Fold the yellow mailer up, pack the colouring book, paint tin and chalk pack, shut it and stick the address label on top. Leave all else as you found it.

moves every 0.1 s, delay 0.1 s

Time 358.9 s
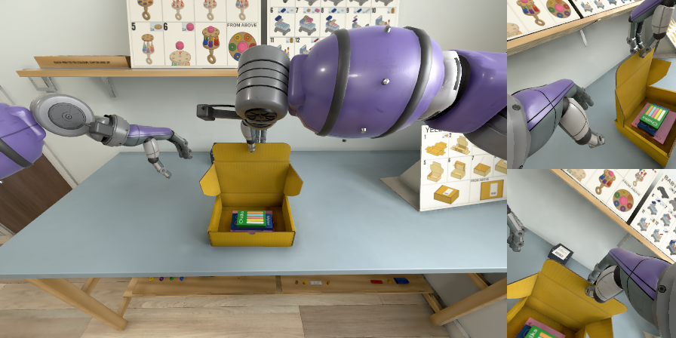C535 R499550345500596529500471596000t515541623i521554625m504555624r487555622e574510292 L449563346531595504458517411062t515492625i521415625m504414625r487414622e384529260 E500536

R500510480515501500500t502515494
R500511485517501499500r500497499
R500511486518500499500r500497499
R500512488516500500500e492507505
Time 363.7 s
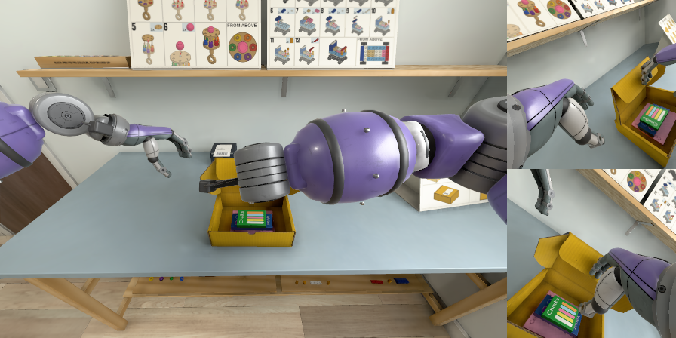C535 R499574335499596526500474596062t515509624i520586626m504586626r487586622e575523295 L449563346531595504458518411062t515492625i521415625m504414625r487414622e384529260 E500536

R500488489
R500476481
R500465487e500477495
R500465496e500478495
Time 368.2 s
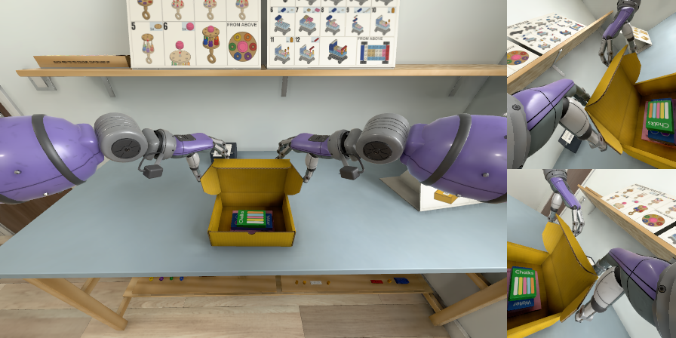C535 R528568349482592534430464561083t515497625i521595627m504595625r487595621e610531270 L471569349518593533429535439083t515501625i521405626m504403625r487404622e390532269 E500536

R497501498502502502500t500505500m500496501r500496500 L502501498502499497500t500497500i500506500m500505500r500504500
R498501498502502502500t500505500m500497500r500497500 L502501498502498497500t500495500m500505500r500504500
R497501498501502503500t500505500m500496500r500496500 L502501498502497498500i500504500m500505500r500504500
R498501498502502503500t500505500m500496500 L502501498502498498500t501496500i500504500m500504500r500504500
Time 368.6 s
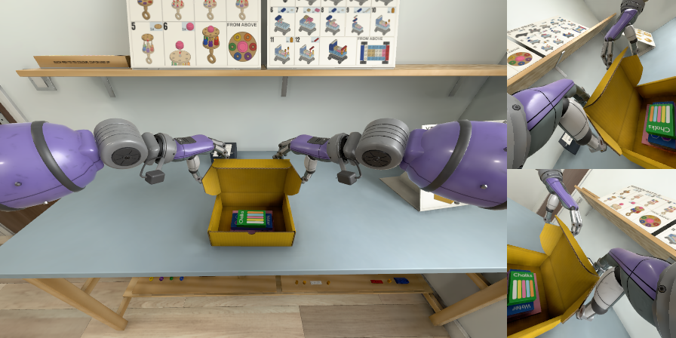C535 R527569348481591536432461562080t515501624i521602625m504590626r487591622e611532269 L472569349520591536432539439075t514500625i521410625m504410625r487409622e389533268 E500536

R498501498502502503500t500505500m500496500r500496500 L502501498501498497500t501496500i500505500m500504500r500504500e499502498
R498501498502502503500t500505500m500497500r500497500 L503501498501498497500t501495500i501500500m500503500r500504500
R498501498502502503500t501505500m500496500r500496500 L503501498502498497500m500504500r500504500
R497502498501504502500t501505500r500497500 L503502498502496497500t500495500
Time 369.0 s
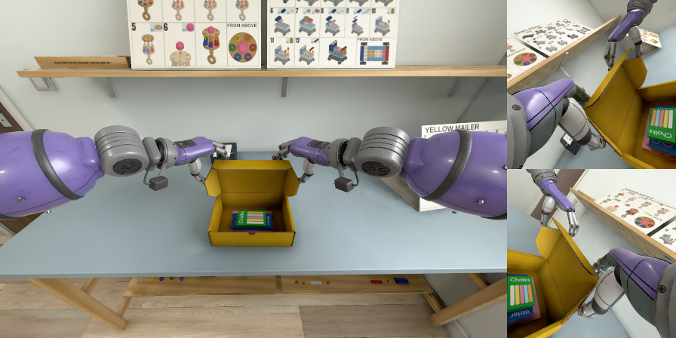C535 R526569348478589539436456563072t514506624i521602626m504585625r487586622e611535268 L473569348522589539435543437067t515496624i521414625m504415625r487414622e389535267 E500536

R496501499501507503500t501502500i500501500m500499500r500504500 L503502498502493497500t500495500i500499500m500504500r500503500
R496501499502508503500t501513499i500494501m500497499r500504500 L503502499501492497500t501495500r500503500
R497501500502509503500t502522498i500488503m500494499 L504501500501492497500t501495500m500504500r500504500
R497501500501509503500t502529495i500483502m500491498r500499500 L504501500502491497500t501495500
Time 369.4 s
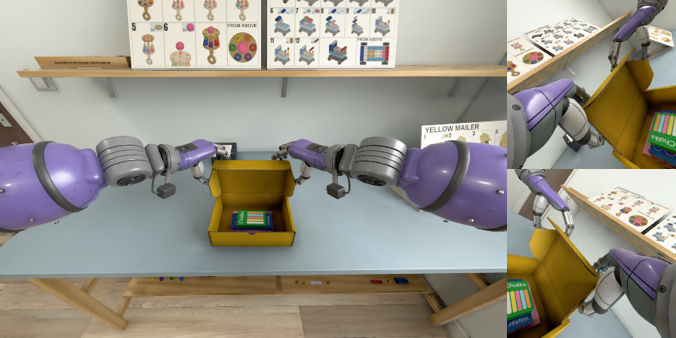C535 R525570347478587543444452568065t515511624i521600626m504582625r487587622e611539268 L474570348523587543443548433061t514491624i521411625m504419625r487418622e388539267 E500536

R496501499501508503500t503531491i500480501m500489498r500497500 L504501499502491497500t501495500
R497501499501505502500t503521493i500483499 L502500499501494498500t501494500i500503500m500501500r500501500
R499501500501502501500i500484497m500491499r500495500 Lt502480498i500512500m500505499
Rt501503500i500492498m500493500r500491500 Lt503468493i499519499m500509498
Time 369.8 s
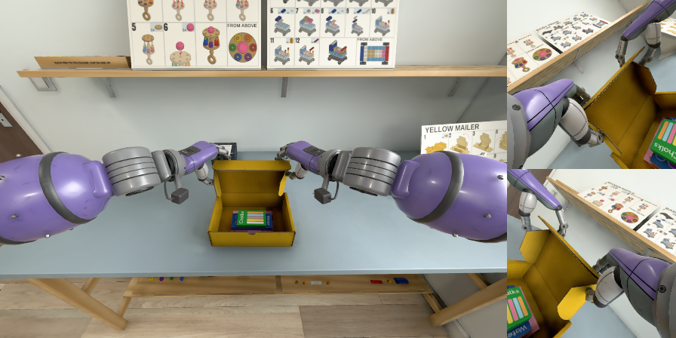C535 R523570347479586547454449573022t516539619i520582628m504571623r487585622e610543269 L475570347521586547454551428057t514488624i521412625m504422625r487421622e390544268 E500536

Rt499502502i500494498m500490500r500489500 Lt503470493i499516499m500508498
R500500500t498498503i500499499m500493501r500488500 Lt503482495i500515498m500509499r500501500
Rt498496502i501502499r500491500 Lt501499501i500510499m500507500r500507500
Rt499497502i501503500r500493500 Lt499508503i500505499m500504501r500512500
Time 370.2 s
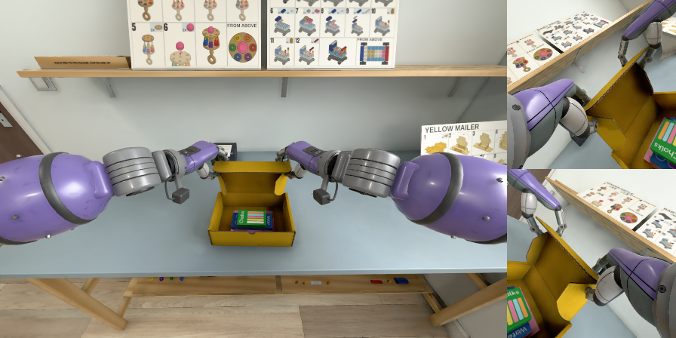C535 R523570347479585548454448573016t516538622i520575625m504564625r487573622e610544269 L475570347521586547454551428020t515463620i520425625m504432623r487422622e390544268 E500536

Rt500498501 L500501500t498510503i500501500m500500501
Ri500502501 Lt499508502i500499500m500498501
Rt501500500m500499500 Lt501501501i501502500m500502501r500503500
Rt501499500i500501500 Lt502498500m500502500r500503500
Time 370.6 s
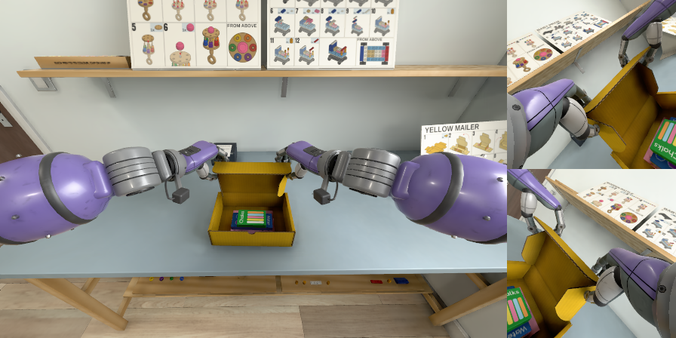C535 R523570347479585548454448573022t514532624i521578625m504562625r487566622e610544269 L475570347521586547454551428029t513474624i521426625m504434625r488433622e390544268 E500536

Ri500501500 Li500502500
Lt503499500i500501500
hold
Ri500501500 Lt503500500
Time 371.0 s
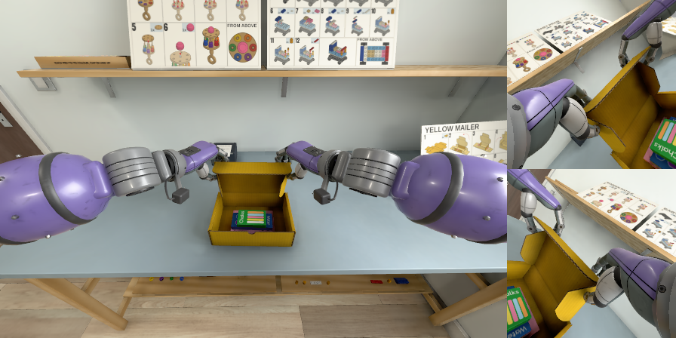C535 R523570347479585548454449573025t514530624i521580626m504561625r487566622e610544269 L475570347521586547454551428028t513474624i521426625m504435625r488436622e390544268 E500536

R499502498499501500500t501500500 L501502499499500500500t501500500i500501500
R498506495496502498500t500501500i500499500e498495504 L501505497496501502500t500499500i499500500
R498509493494501496500t500499500i500501500m500501500r500501500 L502509495494501504500t500501500i500499500m500499500r500499500e501492504
R499510492494499495500t501498500i500502500m500502500r500502500 L501511493494502505500t500502500i500498500m500498500r500498500
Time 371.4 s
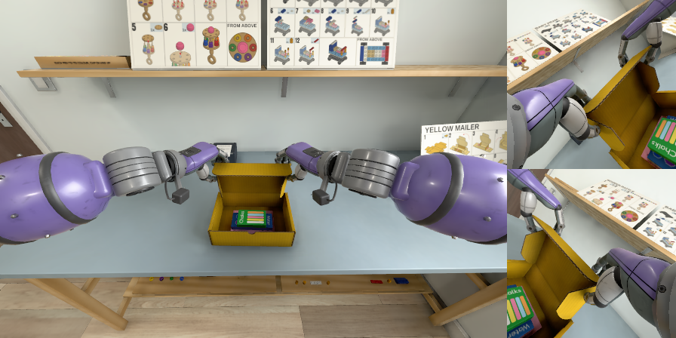C535 R523571346481587546455451575026t513530624i521580626m504562625r487566622e610543269 L475571347520587545452549427029t513475624i521426625m504436625r488436622e390543268 E500536

R499511491495498496500t501500500i500501500m500500499r500501500 L501510492495502504500t501500500i500499500m500499500r500499500
R499511491496498497500t501500500i500501500m500500499r500501500 L500510492496502503500t501500500i500499500m500499500r500499500
R499511492496498497500t502495500i500505500m500505500r500506500 L500512493497502503500t502504500i500496500m500495500r500495500
R500513494497499498500t503491500i500503500m500512500r500508500 L500512494497501502500t503505500m500491500r500490500
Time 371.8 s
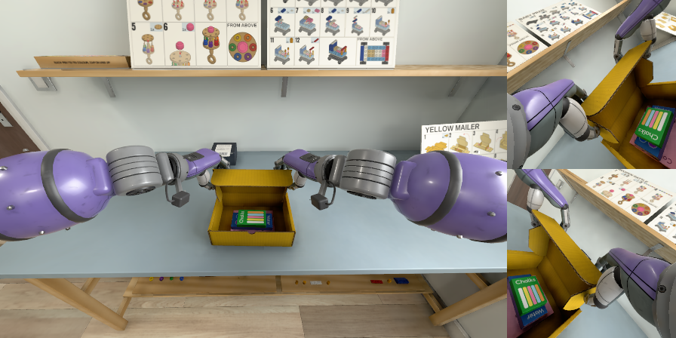C535 R523575342485591539451459577030t512528624i521581626m504564625r487568622e609541270 L476576343516591537448540425032t512477624i521425625m504434625r488435622e390541269 E500536

R500513493499499500500t503490500m500512500 L500513493500501500500t503505500i500496500r500491500
R501512491504497503500t503492500i500499500m501509500 L499512490505503497500t504503500
R501508491507496504500t502498500m500503500 L498509491506504496500
Rt501508500i500497500m500497500 L499505494t502496500i500502500m500501500r500502500
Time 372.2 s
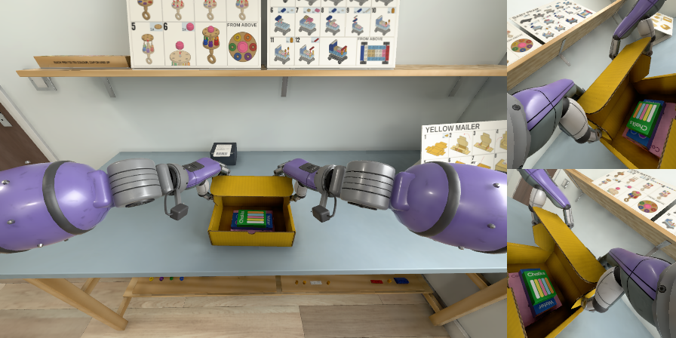C536 R523581339484591538448460575049t514517624i521585626m504578625r487575622e611544267 L475581340517591538446541427046t514482624i521418625m504425625r487425622e388544266 E500536

R500501499t501521497i499491499m500493499 L500502499501501499500t500490499i500505500m500502500
Rt502531492i499484498m500490498 Lt500484497i500509499m500504499
Rt503527492i500482498m500492498 L500501500t501483497i500511499m500504499
Rt502512497i500487499m500494499r500499500 Lt501491498i500509499
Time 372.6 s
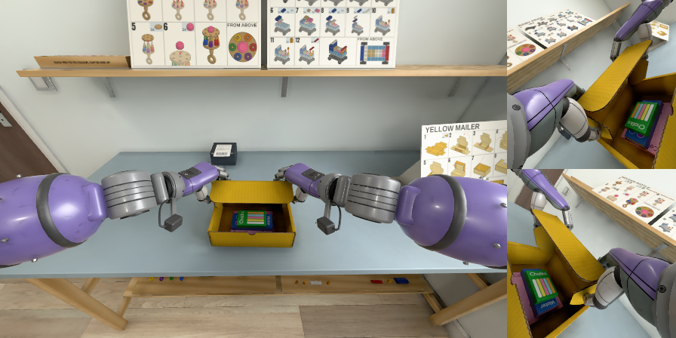C535 R523582338482589541448456573029t515532622i520580625m504572624r487575622e612546265 L475582338520589541445545430038t514476623i521420625m504427625r487427622e387545264 E500536

Rt499499501i500493499m500496500r500494500 Lt501498500i500506499m500502500r500503500
Rt498492503i500497500m500500501 Lt500501501i500504500m500501501r500504500
Rt498495502i500496500m500500501r500494500 Lt500501501
Rt499497501i500497500m500499501 Lt500501500
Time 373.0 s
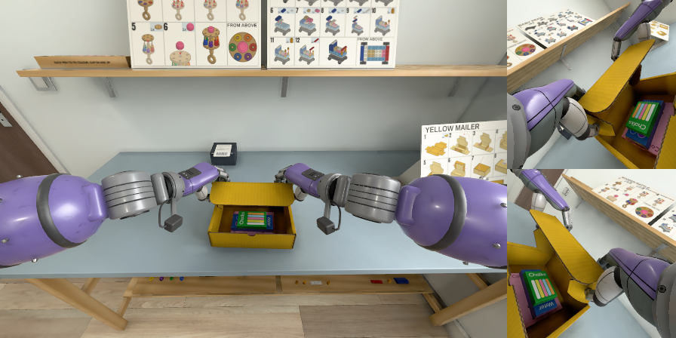C535 R523582338482589541448456573021t515535622i521576625m504567624r487571622e612546265 L475582338520589541445545429030t514472623i521423625m504430624r488429622e387545264 E500536

Lt501500500r500501500
Rt500500501i500498500r500499500 Lt501500500i501502500r500501500
Rt501499501i500499500 Lt501501501
Rm500501500
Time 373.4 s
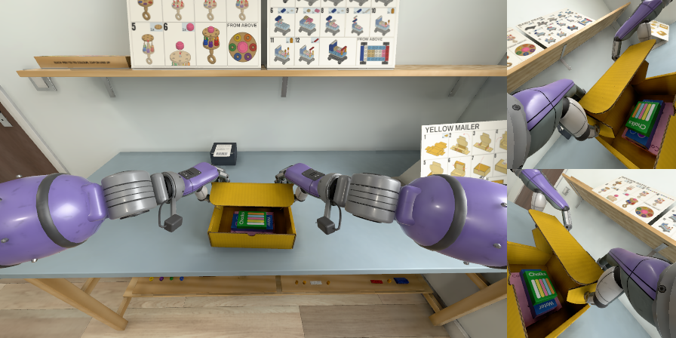C535 R523582338482589541448456573025t513531624i521576625m504566625r487567622e612546265 L475582338520589541445544429032t513474623i521423625m504431625r488431622e387545264 E500536

Ri501500500 Li500501500
Rt502500500
Lt502500500
R500501497t502500500 L500501497500501500500
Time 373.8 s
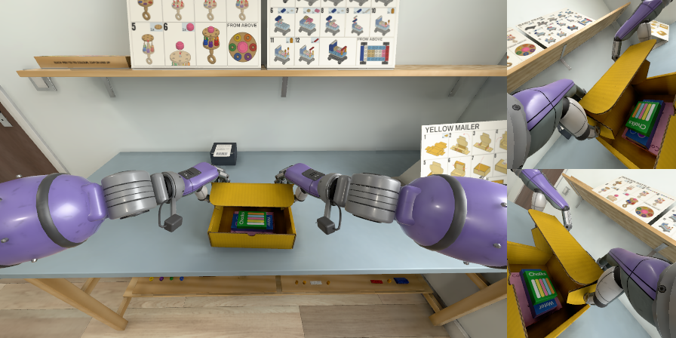C535 R523582338482589541448456573027t513529624i521576625m504567625r487567622e612545265 L475582338520589541445544429034t513475624i521423625m504431625r488431622e387545264 E500536

R500503491i499500500 L501503493500502500500
R500505488499500500500t501500500i499500500 L501505490499502501500t501500500
R500507489498499498500t500501500i501500500 L500507490498502502500t500499500i500499500
R500506493496498495500t500499500i501501500m500501500r500501500 L500506493496502505500t500501500m500499500r500499500
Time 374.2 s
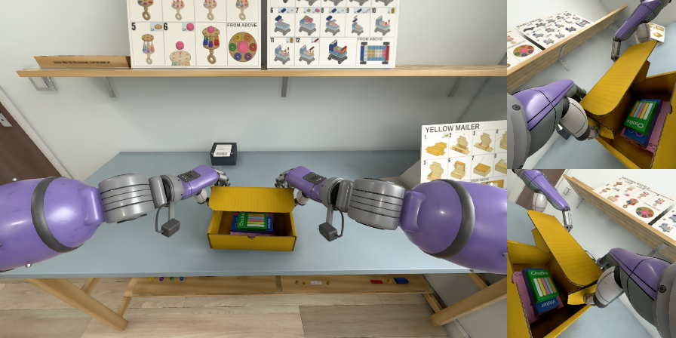C535 R523583334482590541448456573029t513528624i521577625m504567625r487567622e613546264 L475583336520590540443544430035t513476624i521423625m504431625r488431622e386545263 E500536

R500502497493498493500t501500500i501499500 L500502497493502508500t500499500
R501499499490498491500t501500500i500500499m500501500r500502500 L500498499491502509500t501500500m500499500r500499500
R501498499490498491500i500499500r500501500 L499497499491502510500t501500500m500499500r500499500
R500497498490498491500t501493500i500505500m500507500r500508500 L499497498491502510500t501508500i500494500m500492500r500492500
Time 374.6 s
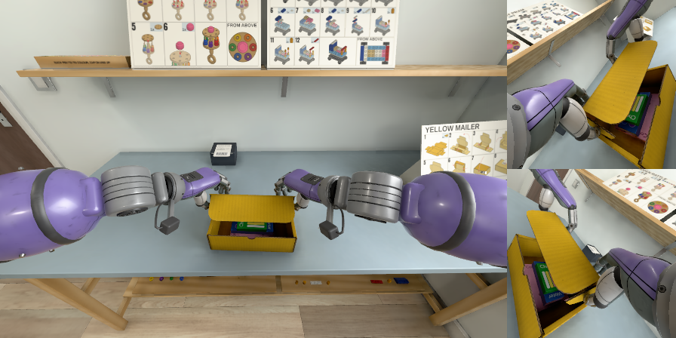C535 R524584332490594531442469575032t512526625i522579625m504569625r487568622e612542266 L475584334512594531437531429037t512477625i521421625m504430625r488431622e388542265 E500536

R501498498490498490500t502489499i500506500m500508500r500508500e490483514 L499498498491502510500t502508500i500496500m500493500r500492500e508484514
R500498498492500492500t503489499i499505500m500506500 L499498498492500508500i500494500m500494500r500492500
R500497497494504495500t502496500m500504500r500504500 L500497497493496505500i500497500m500496500r500495500
R499497496494506497500t501495500i500507500m500505500r500506500 L501497497494494504500t501506500i500493499m500494500r500493500
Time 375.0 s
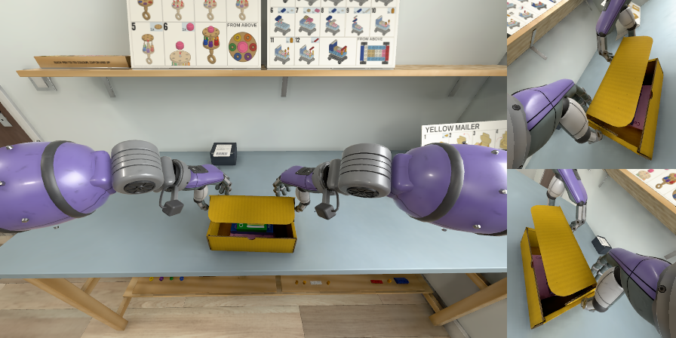C535 R525583331502598518437487577049t514516624i521585625m504576625r487576622e608536272 L474583332499598518433513427051t514484625i521414625m504422625r487422622e391535271 E500536

R499497496494506497500i500508500m500506500r500506500 L501497496495494504500t501504500i500495500m500496500r500496500
R499497497495506497500t500493500i500510499m500507500r500507500 L501497496495494503500t501507500i500492499m500494500r500494500
R499497497495506497500i500508499r500504500 L501497497495494503500t500504500i501494500m500497500r500498500
R499497497495505497500t500493500i500507499m500506500r500506500 L501497497495494503500t500507500i501493500m500494500r500494500
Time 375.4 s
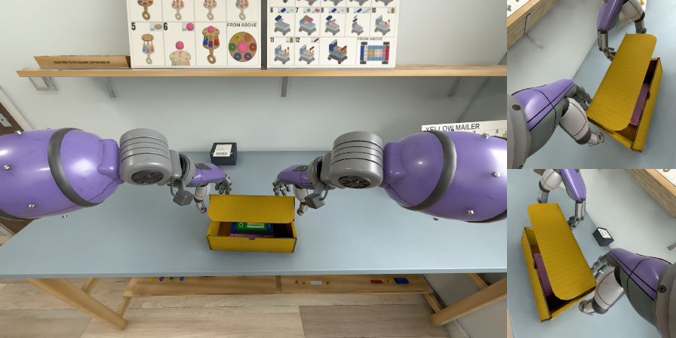C535 R525582329508599509444497583063t515511624i521595625m504583625r487583622e605534276 L474582330493599509439503421064t515490625i520406625m504416625r487416622e394533274 E500536

R499497497495505497500i500501501m500504500r500503500 L501497496495495503500t500504500i501495500m500497500r500497500
R499497496495506497500t500494500i500500501m500508500r500507500 L500498496495495503500t500507500i500496500m500492500r500492500
R500497496495506497500m500504500r500503500 L500498496495494503500t500504500i500500501r500496500
R500498496495506497500t500494500i500501500m500506500r500507500 L501498496495494503500t500508500i500498500m500490500r500492500
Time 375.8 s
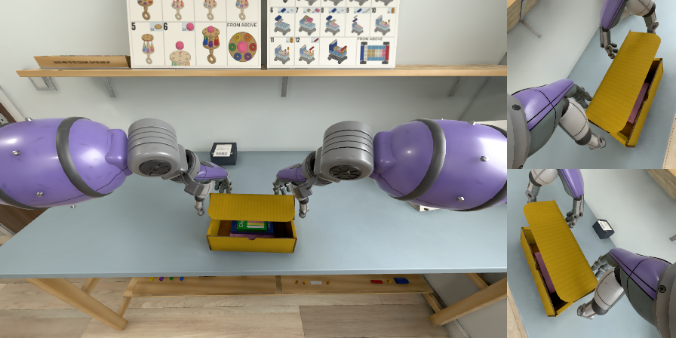C535 R524581327512599501452506587077t515504624i521601625m504591625r487589622e601532279 L474581328488599501446495416078t515497625i521398625m504409625r487410622e397531277 E500536

R500498496494506498500t500494500i501502500m500505500r500507500 L501497497495494503500m500495500
R499499497496504498500t500495500 L500498498496496503500m500498500
R500500499498502499500 Lm500501500
R500500500 L500500499
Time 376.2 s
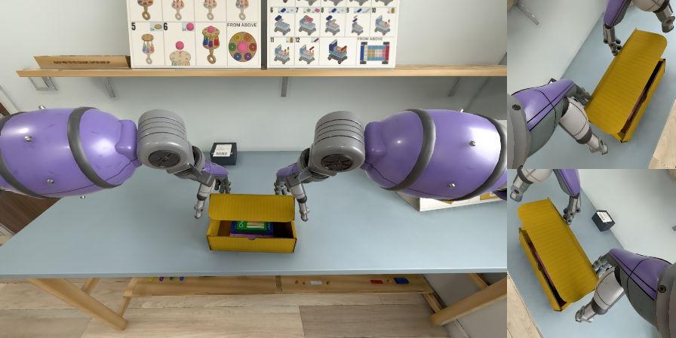C535 R524580325515599492459513590090t515497624i521605624m504597625r487598622e599530281 L474579327484598493454486412092t515504625i521394624m504401625r487402622e400529280 E500536

Ri500498501 Li499503501
Ri500497501 Li499504502r500499499
R499497502496498497500 L499499502500502499500i500505502r500504499
R499492505490497493500i500497500 L499497506500506497500t500493501i500508502m500502500r500504500
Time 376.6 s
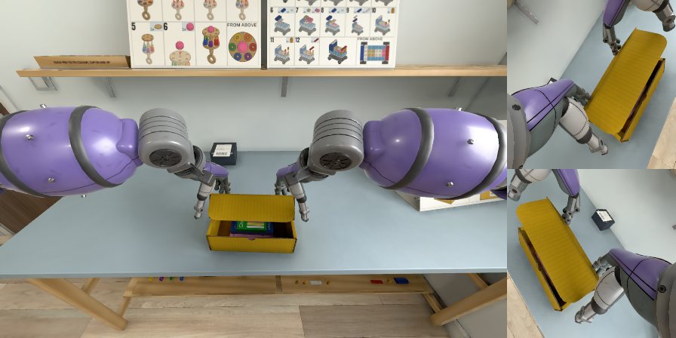C535 R524579325516598491460515590090t515496624i521605624m504598625r487598622e598530281 L474579327484598493454486413092t515505625i521395624m504402625r487402622e400529280 E500536

R498488507487496490500i500496501 L498496509501509496500
R497487508486496490500t500501500i500496501e474482516 L498495510501510496500i500504501m500502500
R494488507487498492500t500502500i500496501m500499500r500499500e473485515 L499495509501510496500t500496500i500503500m500502500r500501500
R490490505489501494500t500501500i500495501r500501500 L499495509501510495500t500496500i500503500m500502500r500501500
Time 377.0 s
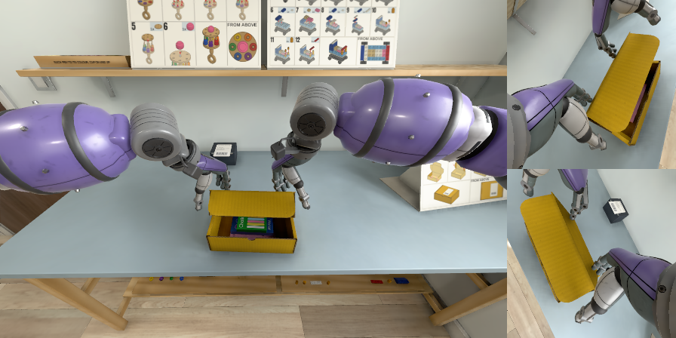C535 R524574328530592474459537583088t515496624i521602625m504598625r487598622e590525287 L474577330488599496442490419080t515498626i521402626m504404625r487406622e398530279 E500536

R485493504492506497500t500501500i500497500r500498500 L498495509501510495500t500496500i500503500m500502500r500502500
R479496503494511499500t500506501i500497501m500498500r500497500 L498495509501510496500t500502499i500500499m500505500r500505500
R475499502496515501500t500512501i500495501m500496500 L499495509501509496500t500497499i500505499m500510500
R473501501497517503500t500517501i500491502m500495500r500497500 L499495510501509496500t500500499i500508499m500505500r500505500
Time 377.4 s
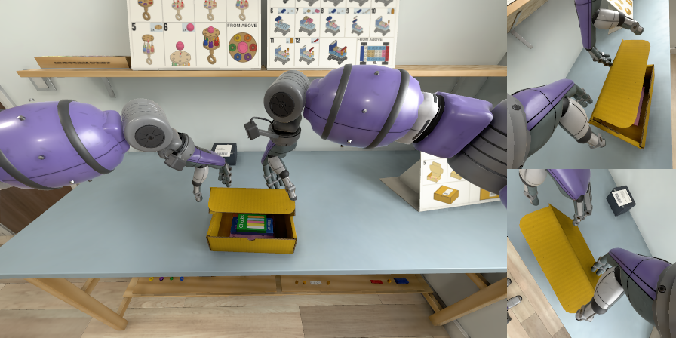C535 R516572329529587459470549582081t515501625i520598626m504596625r487596622e578522293 L473576335494600499430495429074t515496625i521406626m504408625r487409622e397531277 E500536

R474502499499517504500t500517500i500490501m500495500 L501497511501509496500t500498500i500510500m500505500r500505500
R477503498502516504500t500512499i501491500m500494500r500498500 L504500513500509497500t500497500i501505500m500505500r500505500
R481505496506514504500t500487499i501502498m500501500 L508503515500508498500i501505500r500505500e510501510
R485507493510513504500t500486499i501501498m500498500r500494500e503500499 L511505517500506499500t500497500i500504500m500505500r500505500
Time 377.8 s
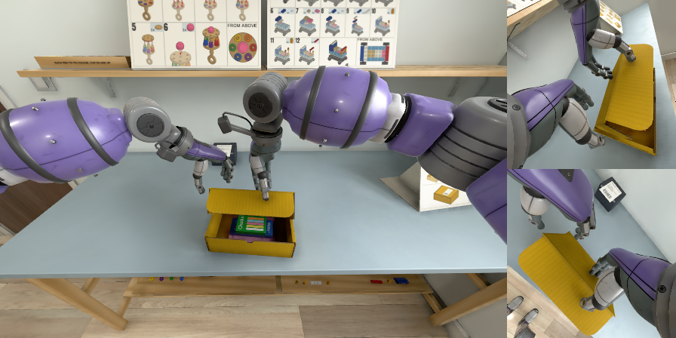C535 R505572328513588455489547588054t515519625i520587627m504589625r487593622e570523296 L475575340500600499420499440061t515492625i521416626m504416625r487415622e398533278 E500536

R491507492509509503500t500486499i501505498m500503500r500499500e505497498 L513507519501506500500t500492500i500505500m500505500r500505500
R496504495507503502500t500496499i501501499m501500500r500499500 L514508520501506500500t500496500i500505500m500505500r500505500
R499504498505501501500t500497500i501503500m500502500r500502500 L514510519500505500500t500492500i500505500m500505500r500505500
R500503498504500500500t500501500i501499500m500499500r500499500 L514508520500505500500t500496500i500505500m500505500r500505500
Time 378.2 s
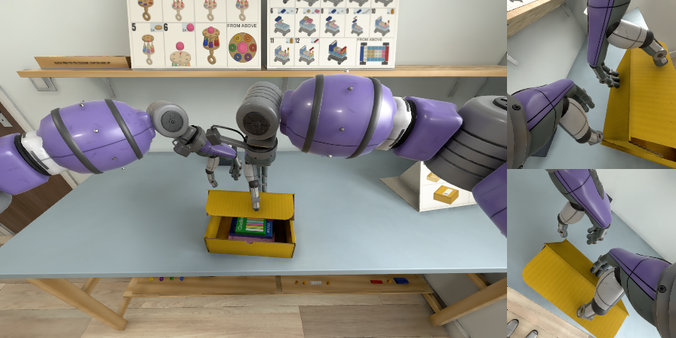C535 R501575326505594466497535594074t515503624i521592624m504591625r487591622e572523296 L480578348500600500415500447049t515486625i521422626m504422625r487422622e406534285 E500536

R500503498504500500500t500499500i500500501m500501500r500501500 L515509520500505500500t500496500i500505500m500505500r500505500
R501503498504500501500t500501500m500499500 L516510519501505500500t500496500i500505500m500505500r500505500
R501503498504500501500t500500501i500499501m500500501 L519514517501505500500t500496500i500505500m500504500r500505500
R500503498504500501500m500499500 L523520515500503500500t500495500i500504500m500503500
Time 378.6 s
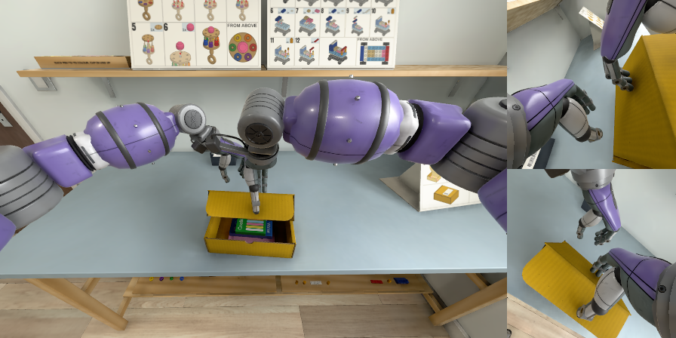C535 R501576326504596472497528596075t515502624i521593625m504592625r487592622e573523295 L487582357500600500411500454037t515481625i521429626m504429625r487428622e416537291 E500536

R500503498504500500500i500498500 L527527513t500495500i500503500m500503500r500503500
R500503498504500500500t500501500i500499500r500498500 L528533510501501500500t500495499i500503500
R500503498505500501500t500507500i499496500m500499500r500495500 L523534505t501490498i500507499m500504499
R500503498505500501500 L515534500t500497500i500502500m500501500
